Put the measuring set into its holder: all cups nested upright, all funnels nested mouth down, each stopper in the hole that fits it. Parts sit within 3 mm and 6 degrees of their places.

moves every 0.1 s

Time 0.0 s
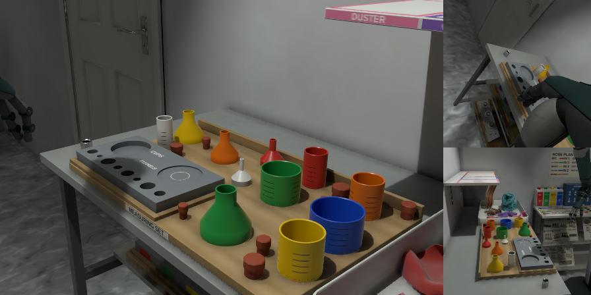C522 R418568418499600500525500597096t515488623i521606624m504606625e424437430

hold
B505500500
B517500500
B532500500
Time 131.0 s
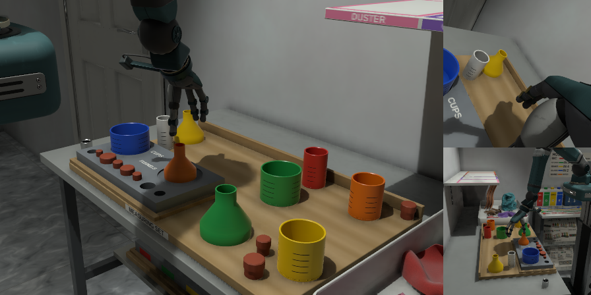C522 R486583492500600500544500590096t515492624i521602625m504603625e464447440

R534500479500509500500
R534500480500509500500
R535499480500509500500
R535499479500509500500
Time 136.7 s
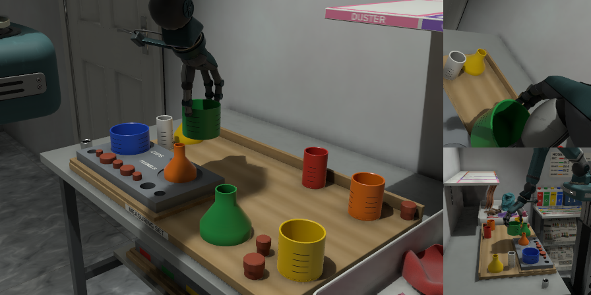C522 R491572489500600500548500588075t515503625i521592625m504593626e464437432

R468500519500492501500
R468500520500492501500
R468500519500492500500t502514500m500495500
R468499518500492500500
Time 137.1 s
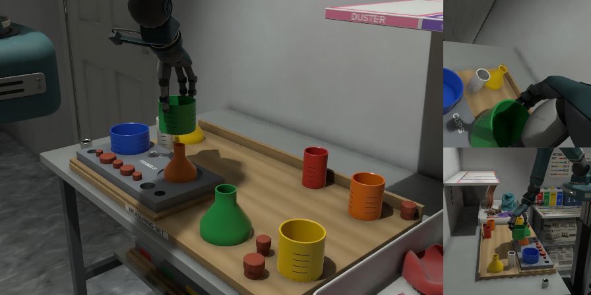C522 R477572497500600500537501593075t516503625i521592625m504593626e457438436

R469498518500493500500
R469497518500493500500
R469498518500493500500
R469499518501493500500
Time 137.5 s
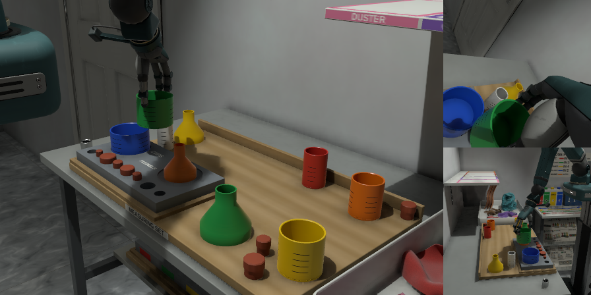C522 R466571504500600499528501596075t516503625i521592625m504593626e450439439

R469500518501493500500t499515500
R470502518500493500500
R472503517500494500500
R478507514500496501500
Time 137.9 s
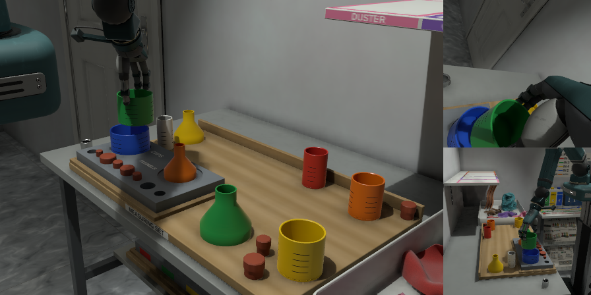C522 R452573512500600500517500599075t515503625i521592625m504593626e444441442

R484509510500497501500
R490510505
R495509501
R499505500
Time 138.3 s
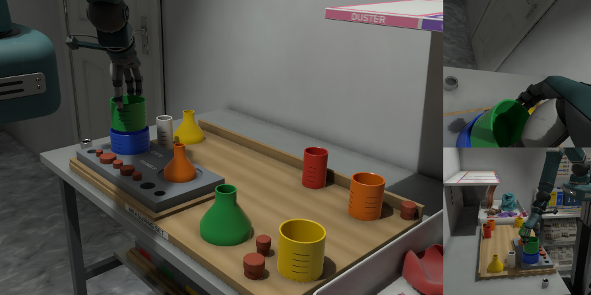C522 R449577514499600499515501599075t515503625i521592625m504593626e442445445

R500501499
hold
R500499500
hold
R500501500500499500500
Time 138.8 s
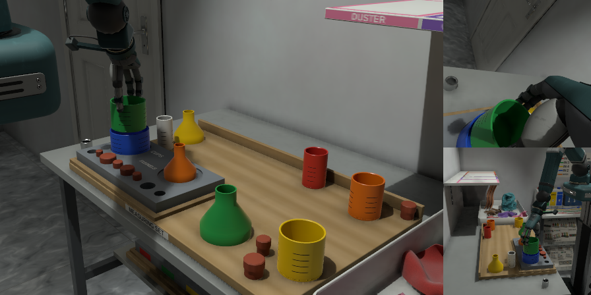C522 R449577514499600499515501599075t515503625i521592625m504593626e442445446

R500502499500499499500
R500502499500498499500
R500502500500498499500
R499503500500498499500
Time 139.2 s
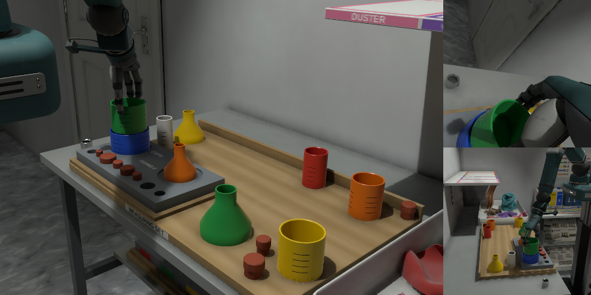C522 R449578514500600499513501599075t515503625i521592625m504593626e442446446

R499504500500498499500
R500505500
R501506499
R501505499
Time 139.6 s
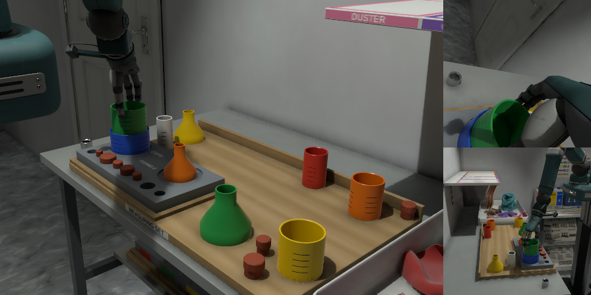C522 R449580514502600499511500599075t515503625i521592625m504593626e442448447

R500504500500500500500
R500504500
R499505500
R499505500
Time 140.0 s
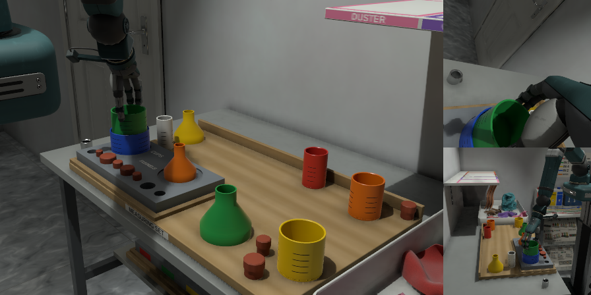C522 R449583514502600499511501599075t515503625i521592625m504593626e442450448

R500505500
R500504500
R501505499
R501505499
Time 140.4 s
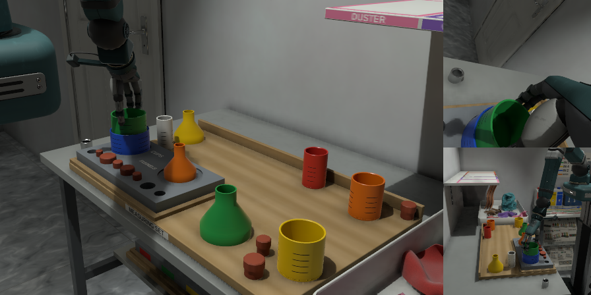C522 R449585514502600499511501599075t515503625i521592625m504593626e443452449

R501505499
R500504500
R500505501
R500505501
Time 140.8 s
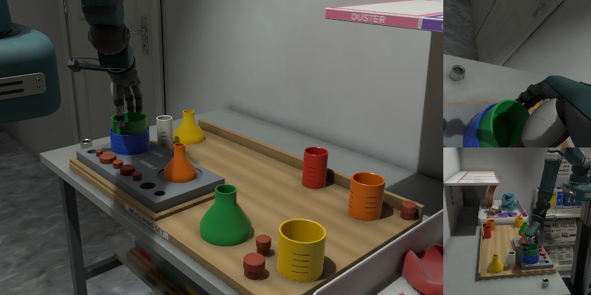C522 R449587514502600499511501599075t515503625i521592625m504593626e443454451

R500505500
R499505500
R500504500
R500503499
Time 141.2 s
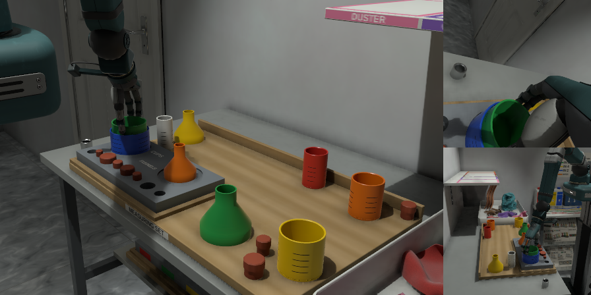C522 R449590514502600499511501599075t515503625i521592625m504593626e443456452

R500503499
R500502499
R500501500
hold
R500499500
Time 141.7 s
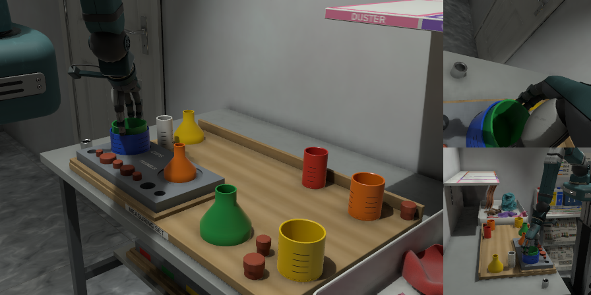C522 R449591514502600499511500599075t515503625i521592625m504593626e443457452

hold
hold
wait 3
R500500498
hold
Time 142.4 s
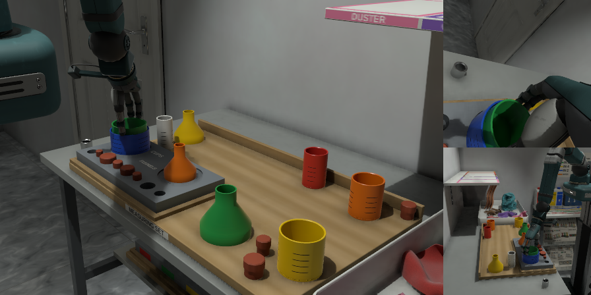C522 R449591514502600499511500599075t515503625i521592625m504593626e443456452

R501499498
hold
hold
hold
R500500500t500507500i500495501m500497500
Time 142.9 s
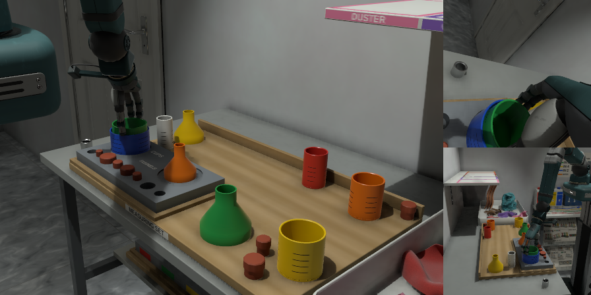C522 R449591514502600499511500599075t515503625i521593625m504593626e443456452

Rt501500500i500499500m500499500
Rt500498500i500502500m500502500
Rt500496500i500504500m500505500
Rt500491500i500506501m500510500
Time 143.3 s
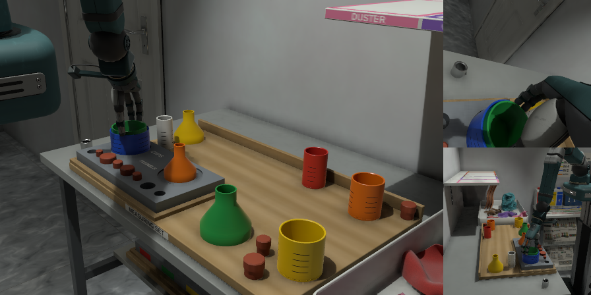C522 R449591514502600499511500599083t515499624i521596625m504597626e443456452

Ri500508500
Rt500495500i500504500m500503500
hold
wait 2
R500497499
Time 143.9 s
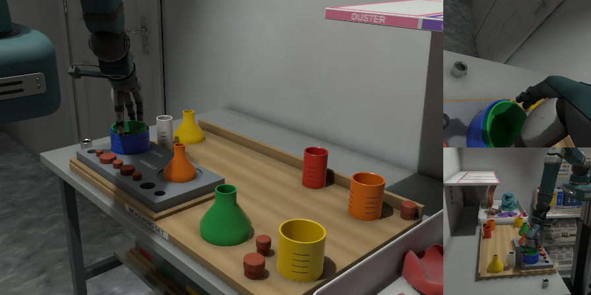C522 R449591514502600499511501599095t515492624i522602626m504602626e443456452

R500494499
R500490499
R500487500
R500487500
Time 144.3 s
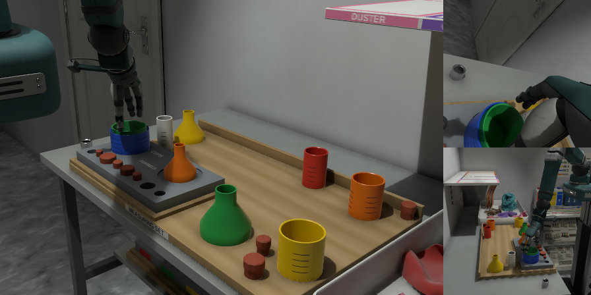C522 R449588513502600499511500599095t515492624i522602626m504602626e443453450

R500490499
R500493500
R500497500
hold
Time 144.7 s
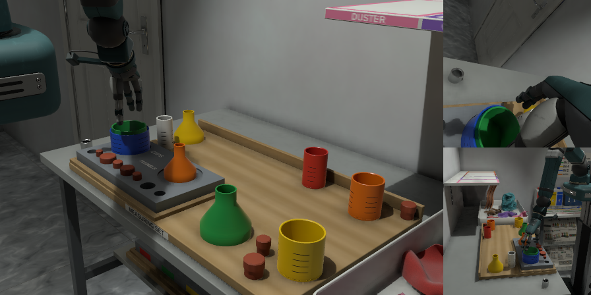C522 R449584513502600499511501599095t515492624i522602626m504602626e442450449

hold
R504499496500501500500t500504500i500496500m500496500
R508497490500502500500
R512496485500503500500t500502500m500501500
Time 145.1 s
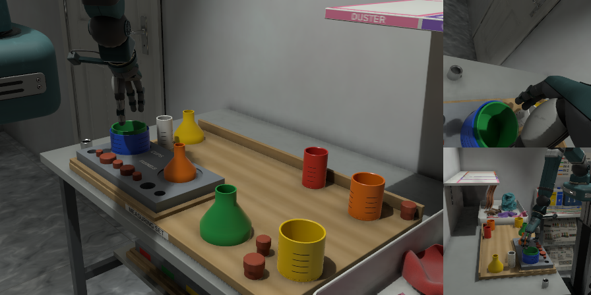C522 R451583511502600499513500599087t515496625i521598626m504599626e443449448

R516495480500504500500t500503501i500499501m500499500
R520496474500505500500t500499500i500501500m500501500
R525497470500507500500t500505500i500497500m500498499
R526499467500508500500t500509501i499494500m500497500
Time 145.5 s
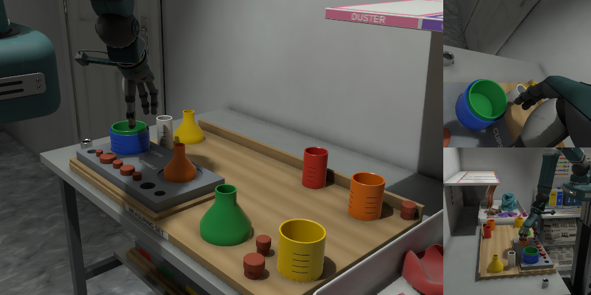C522 R460582499501600500522500597084t515499625i521596626m504598625e448445444

R526500467500508500500t500513501i499492501m500496500
R527501467499508500500t500496499i500503499m500499500
R527501467499508500500m500501500
R527500467500509500500
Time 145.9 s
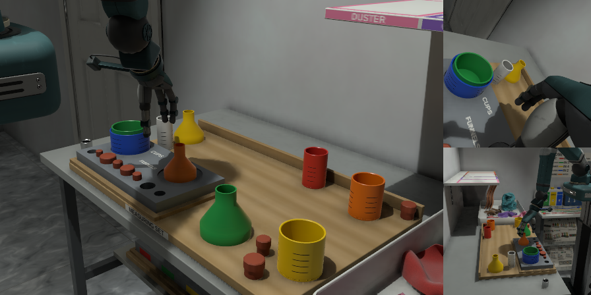C522 R470582487501600499533500595081t515500625i521596626m504597625e456443440

R528500467500510500500
R528501467500510500500t500498500
R527502467500510500500
R526501466500510500500
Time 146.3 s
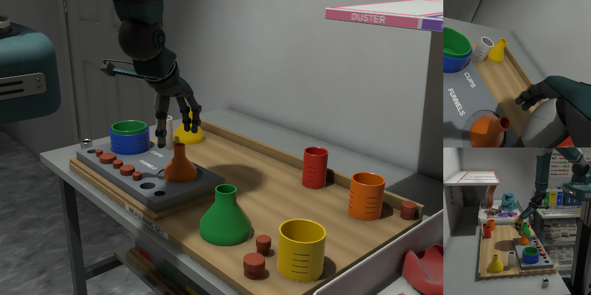C522 R481582473501600500546500589087t515496624i521598625m504597625e465442436

R526501465500511500500
R525500465500511500500
R525499465499511500500
R525499466499511500500
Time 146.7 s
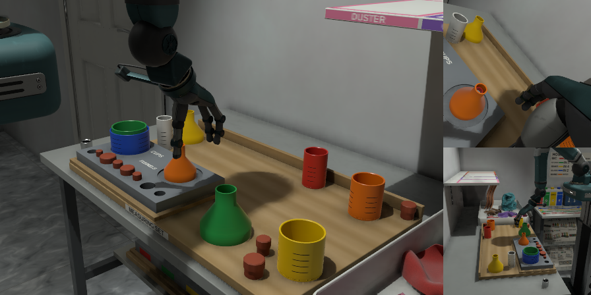C522 R492582458500600500560500580087t515496624i521598625m504597625e473441429

R526499466500512500500
R527499466500512500500
R527500466500512500500
R528500467500512500500
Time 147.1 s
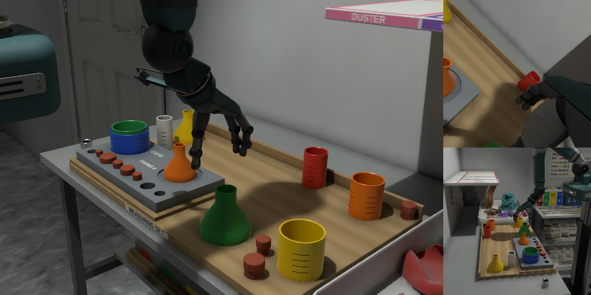C522 R503582445500600500574500567087t515496624i521598625m504597625e482441421

R528499467499512500500
R529499467499511499500
R529500468500511499500
R528502468500512500500
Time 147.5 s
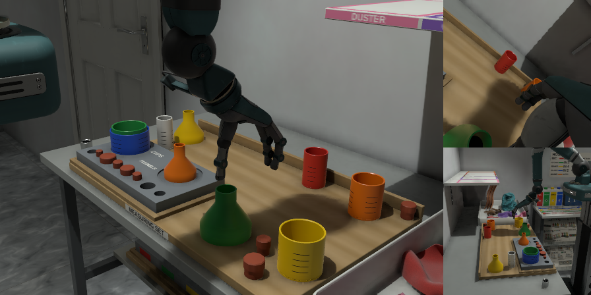C522 R516582430500600500586500552087t515496624i521598625m504597625e489441411

R526503467500512500500
R525502465500511500500
R526501464499511500500
R526502464499511500500
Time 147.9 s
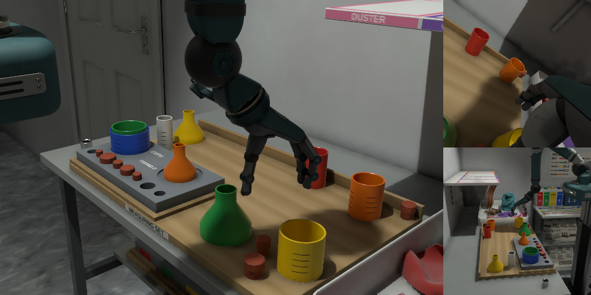C522 R527583416499600500593501536087t515496624i521598625m504597625e495442401

R524505466500510499500
R519513471500508499500
R514520476499506500500
R509522485499504500500
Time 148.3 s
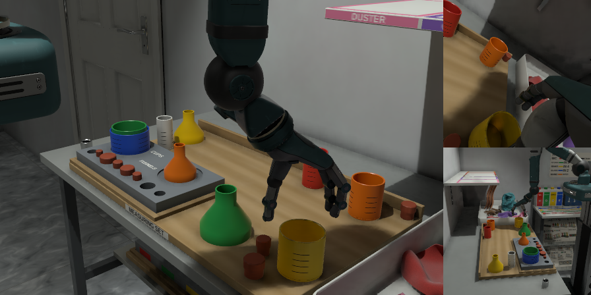C522 R534588406499600500597501526087t515496624i521598625m504597625e502447394

R505522492
R501518497
R499513499
R499507500
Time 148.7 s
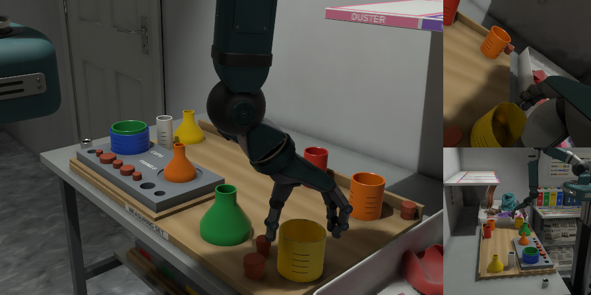C522 R535596404500600500597501525087t515496624i521598625m504597625e506455393

hold
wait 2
R500499501
R500499502
R500499502500499500500
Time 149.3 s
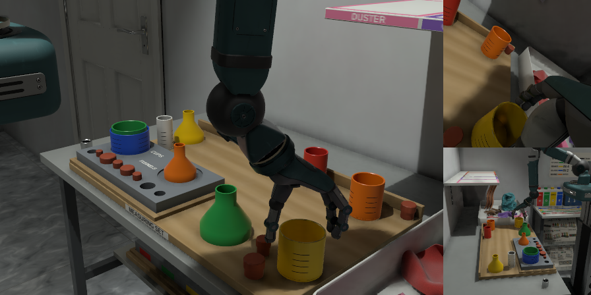C522 R535596404500600500597500525087t515496624i521598625m504597625e506455394

hold
hold
hold
Rt500505500i500494500m500495500
hold
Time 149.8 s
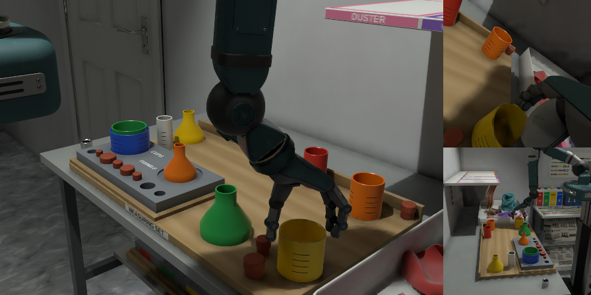C522 R535596404500600499597500525084t515497625i521596625m504596625e506455394

Ri500494500
Rt500504500i500494500m500495500
Rt500504500i500494500m500495500
Rt500504500i500494500m500495500
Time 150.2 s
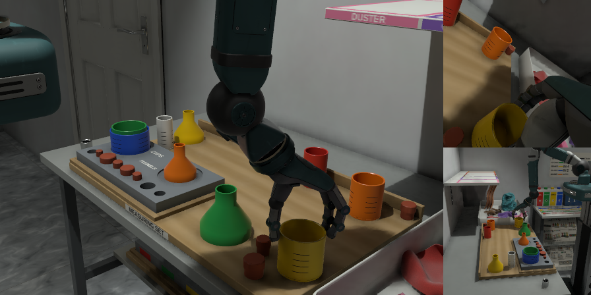C522 R535596404500600499597500525070t515504625i521587625m504589625e506455394

Rt500504500i500499500m500495500
Rt500499500m500495500
Rm500495500
Rt500503500i500497500m500500499
Rt500510500i500494500m500499499
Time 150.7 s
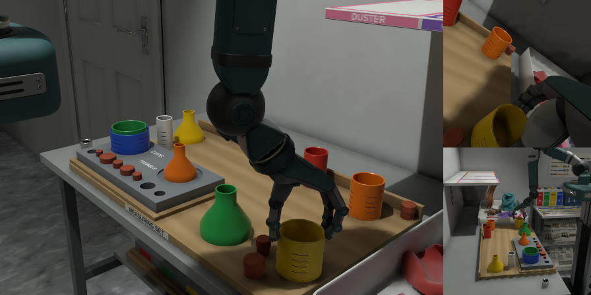C522 R535596404500600499597500525068t515503624i521586625m504585625e506455394

Rt500516500i500491500m500498499
R500500500m500496500
R500497500t501514500i500490500m500495500
R500492500
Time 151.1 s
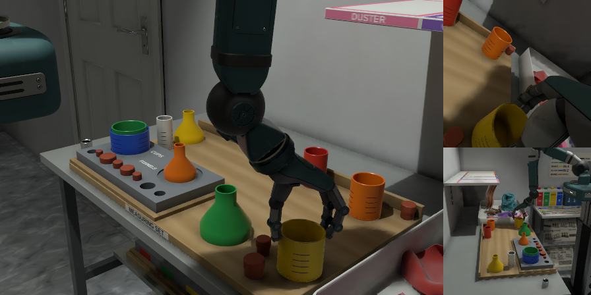C522 R535596404500600499597500525065t515506625i521586625m504586625e506455394

R500485500i499490500
R499478500
R499471500
R499465501
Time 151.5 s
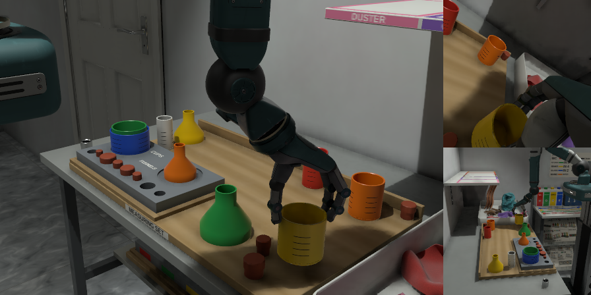C522 R535589405500600500597500525065t515506625i521585626m504585625e501446393

R496463504500499500500
R492464510500497500500
R486471518500494500500
R480481526500492500500
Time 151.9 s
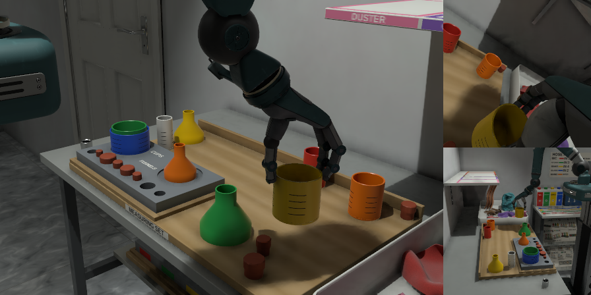C522 R531572409500600500595500530065t515506625i521585626m504585625e490432393

R478490531500490500500
R478496533500489500500
R476499533500489501500
R475500534500489501500
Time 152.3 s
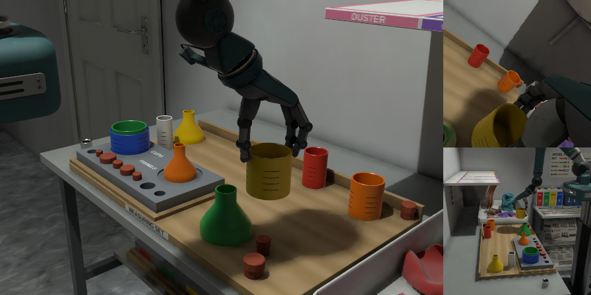C522 R522569422500600499590500545065t515506625i521585626m504585625e484429400

R474500534501489500500
R474500533501489500500
R475499534500488500500
R476498535500488500500
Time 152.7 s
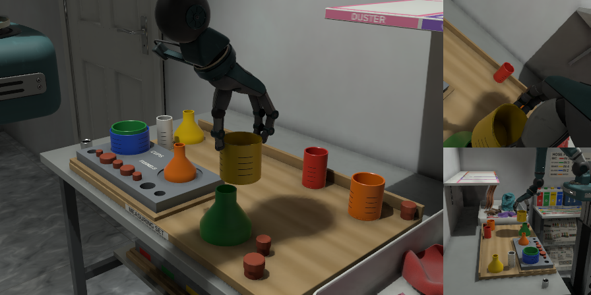C522 R511569435501600499580500559065t515506625i521585626m504585625e479429408

R476498535500489500500
R474499534500489501500
R473500534500489501500
R473500535501488500500
